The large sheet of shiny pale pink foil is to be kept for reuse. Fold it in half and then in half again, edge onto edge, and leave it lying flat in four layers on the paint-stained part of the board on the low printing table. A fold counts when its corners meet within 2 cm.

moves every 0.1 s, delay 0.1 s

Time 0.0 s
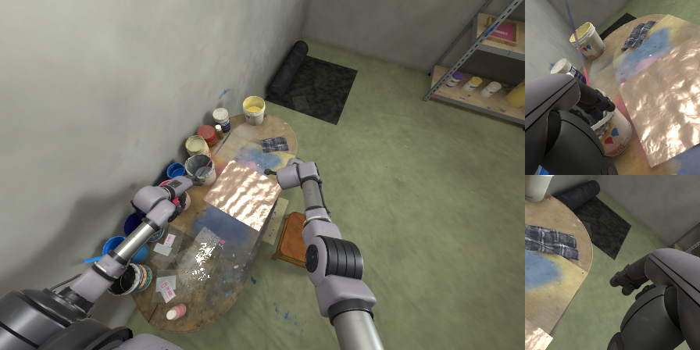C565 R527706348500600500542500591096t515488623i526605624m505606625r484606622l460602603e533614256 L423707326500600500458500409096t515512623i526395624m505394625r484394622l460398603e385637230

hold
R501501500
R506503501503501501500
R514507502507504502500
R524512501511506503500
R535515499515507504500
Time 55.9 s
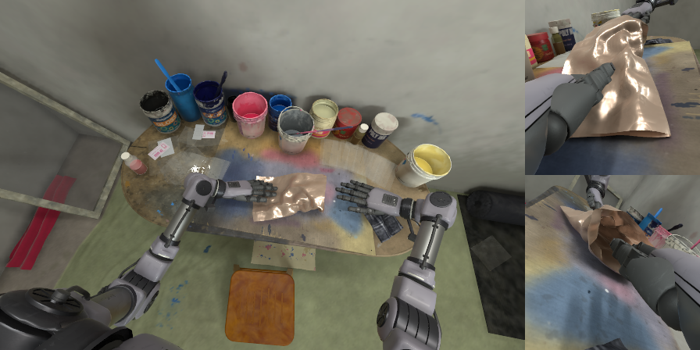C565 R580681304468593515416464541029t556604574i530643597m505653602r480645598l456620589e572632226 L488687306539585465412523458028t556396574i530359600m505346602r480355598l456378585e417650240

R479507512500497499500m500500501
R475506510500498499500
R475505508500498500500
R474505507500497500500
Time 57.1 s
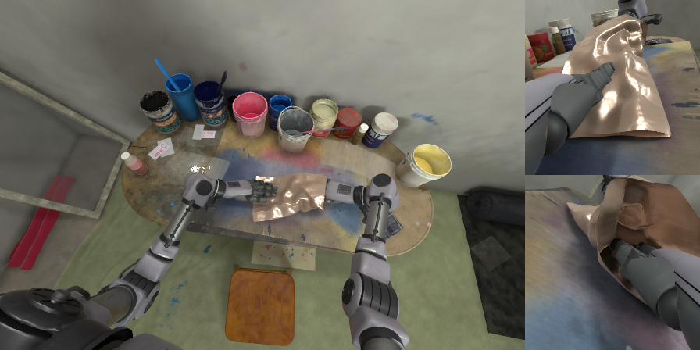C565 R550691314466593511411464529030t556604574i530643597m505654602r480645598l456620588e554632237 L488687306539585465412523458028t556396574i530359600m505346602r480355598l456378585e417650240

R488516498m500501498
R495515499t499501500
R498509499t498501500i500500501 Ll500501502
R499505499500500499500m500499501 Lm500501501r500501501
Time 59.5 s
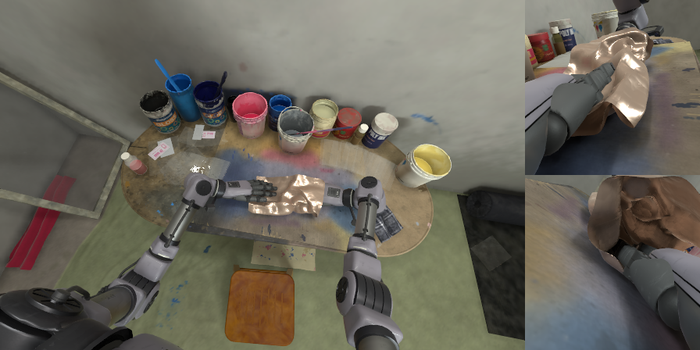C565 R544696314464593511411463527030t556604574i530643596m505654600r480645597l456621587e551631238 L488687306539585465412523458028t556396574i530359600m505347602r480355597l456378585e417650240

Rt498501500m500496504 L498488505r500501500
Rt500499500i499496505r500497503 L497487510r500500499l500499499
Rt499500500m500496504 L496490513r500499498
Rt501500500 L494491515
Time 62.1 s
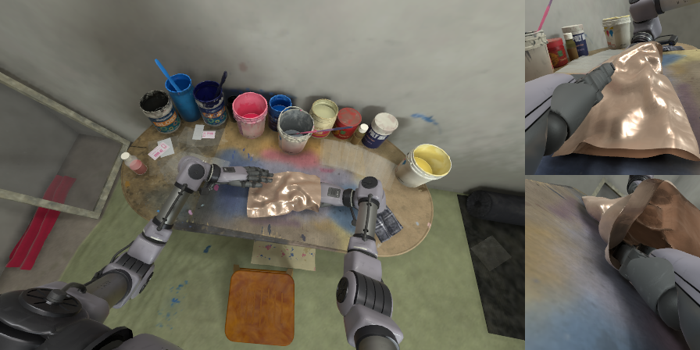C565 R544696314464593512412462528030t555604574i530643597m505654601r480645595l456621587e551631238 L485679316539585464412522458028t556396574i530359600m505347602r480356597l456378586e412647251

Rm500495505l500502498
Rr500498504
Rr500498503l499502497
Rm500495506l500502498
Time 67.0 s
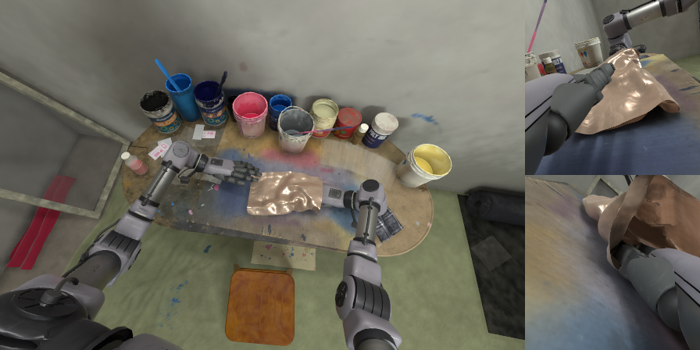C565 R545697313464592513413462531030t555604574i530644596m505655601r480645597l456622586e551633236 L472679323537585464407535488028t556396574i530359600m505347602r480355597l456378586e405640264

R505504496498504497500i499497504 L495503517509509499500
R505505496498504498500 L495503517509509499500
R505505497498504498500 L495503517509509499500
R505505497498504498500i499496504 L495503517510509498500
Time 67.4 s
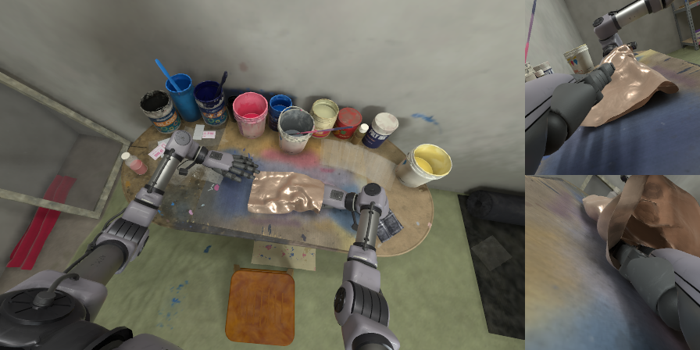C565 R546697313465592515414462535030t555604574i530644597m505654601r480645597l456622586e551636233 L470681331536589471408538505028t556396574i530359600m505347602r480355597l456378586e410638272

R505504496498504497500i499496505m500492508 L495503516510509498500
R505504496498504497500i499496504 L495504516510509499500
R505505496499504498500i499497503r500498501 L495504515509509499500
R505505496499505498500i499496504m500491509 L497502511509509499500
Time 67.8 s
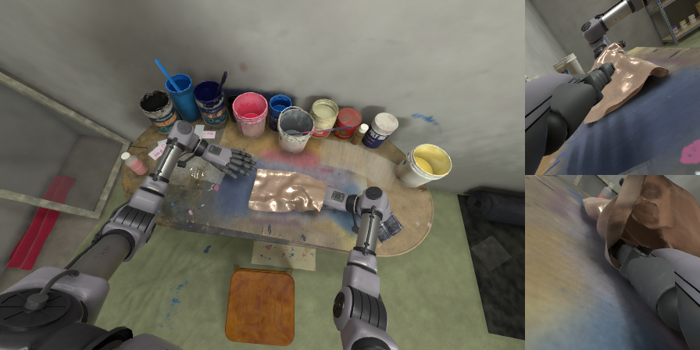C565 R548697312466593517416462539030t555604574i530644597m505654601r480645597l456622586e550638230 L467682338535591480411539523028t556396574i530359600m505347602r480355597l456378586e414635279

R507505495498507497500i499497503m500492508r500498501 L497503508507507499500
R509505492497510497500 L497506507
R510506490498512498500r500501500 L498507506501501500500
R510506489498513498500i500498502 L500507503
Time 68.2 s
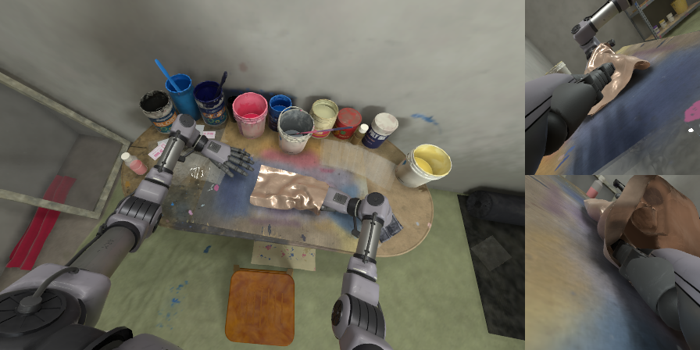C565 R549696311467592520420462547029t555604574i530643598m505653602r480644598l456622586e550641225 L466684343535592485414538535028t556396574i530359600m505347602r480355597l456378586e418633284

R509505491498510497500i500498501 L501505500
R505505494498505497500
Ri500498501m500493507
Ri500499500
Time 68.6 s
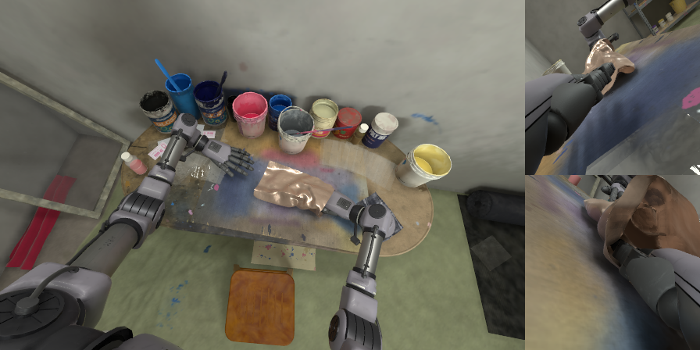C565 R552696309470592524427461557029t555604574i530643598m505653602r480645598l456622586e548644218 L466686344535593485415538536028t556396574i530359600m505347602r480355597l456378586e420632286

Ri500499499
Ri500500498
Ri500501497m500493507
Ri500501497
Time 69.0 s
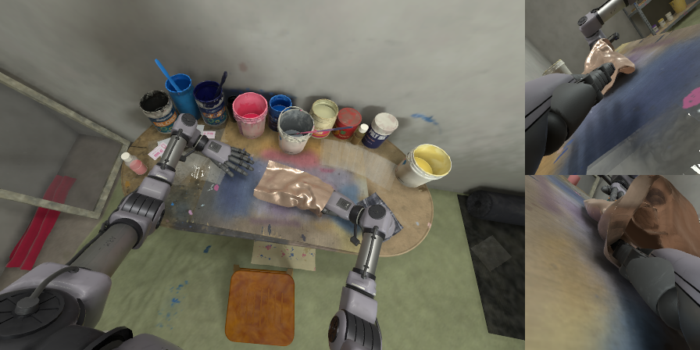C565 R552696309470592524427461557029t555604574i530643597m505653602r480645598l456622586e548645217 L466686344535593485415538536028t556396574i530359600m505347602r480355597l456378586e420632286

Ri500501496
Ri500504493m500493508
Ri500504492
Ri500500499m500492509
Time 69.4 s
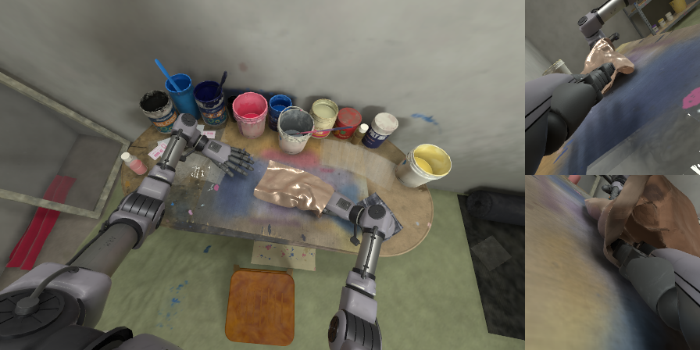C565 R552697309470592524427462557031t555604574i531646592m505654601r480646597l456622586e548645217 L466686344535593485414538536028t556396574i530359600m505347602r480355597l456378586e420632286

Ri499496506r500498501
Ri499495508
Ri500498504m500491510
Rr500498502
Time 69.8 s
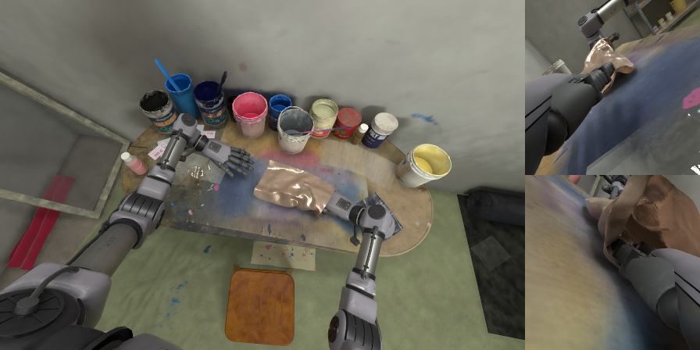C565 R552697309470592524427462557030t555604574i530644596m505654601r480645597l456622586e548645217 L466686344535593485414538536028t556396574i530359600m505347602r480355597l456378586e420632286

Ri500499502m500491509
Rm500492508
hold
Ri500498502m500491509
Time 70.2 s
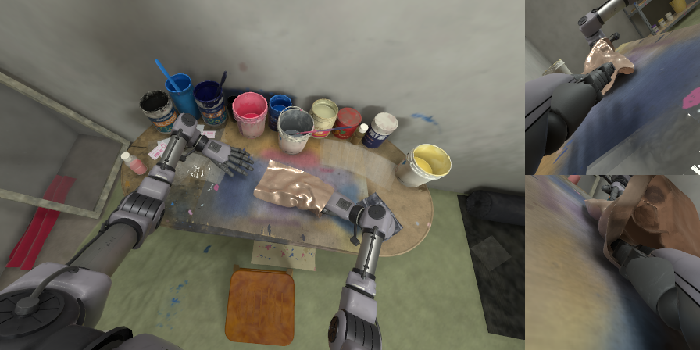C565 R552697309470592524427462557030t555604574i530644596m505654601r480644597l456622586e548645217 L466686344535593485414538536028t556396574i530359600m505347602r480355597l456378586e420632286

Rr500499502
hold
Rm500491510
Ri500498502
hold
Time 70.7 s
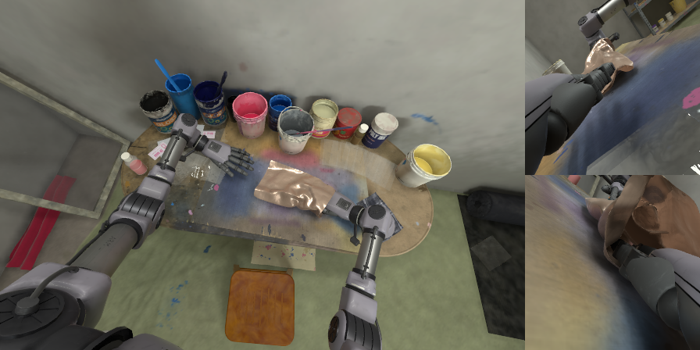C565 R552697309470592524427462557030t555604574i530644596m505654602r480645597l456622586e548645217 L466686344535593485414538536028t556396574i530359600m505347602r480355597l456378586e420632286

hold
Rm500490509
hold
Ri500498502
